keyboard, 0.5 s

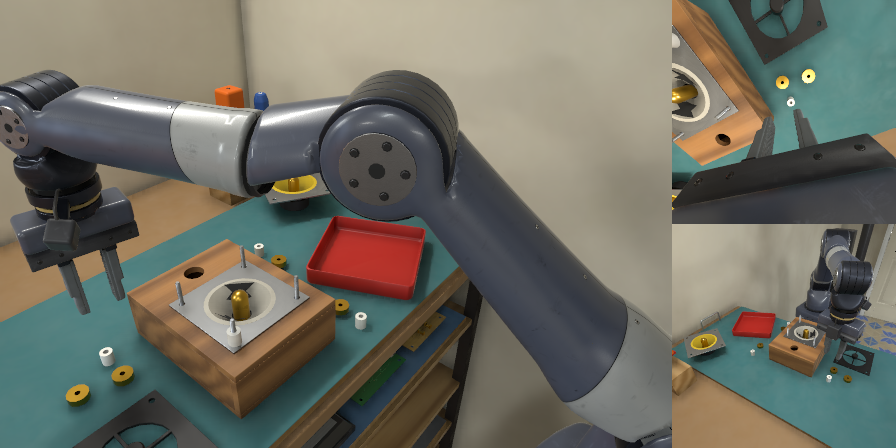R -281 385 456, 0 100 0, -78 0 -63, 30. Camera 511, 0 53 85, 100 0 0

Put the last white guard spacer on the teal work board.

> d103 r25 s25 q5
